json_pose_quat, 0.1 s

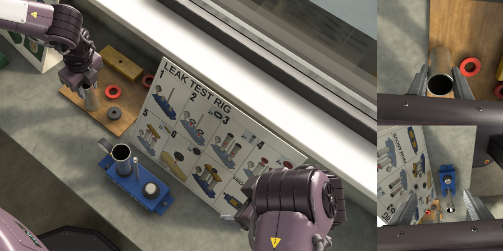R 421 -300 334, 1 34 -94, -100 3 0, 75. L 491 216 103, 0 0 -100, 100 0 0, 35. Base. Camera 196 -275 970, 40 21 -89, 61 -79 10
{"right": {"position": [0.421, -0.300, 0.334], "rotation": [0.123, -0.685, 0.708, 0.121], "gripper": 0.075}, "left": {"position": [0.491, 0.216, 0.103], "rotation": [0.001, -0.707, -0.707, 0.002], "gripper": 0.035}, "base": [0.000, 0.000, 0.000]}

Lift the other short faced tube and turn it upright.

{"right": {"position": [0.422, -0.296, 0.335], "rotation": [0.132, -0.683, 0.706, 0.129], "gripper": 0.066}, "left": {"position": [0.490, 0.217, 0.116], "gripper": 0.025}}
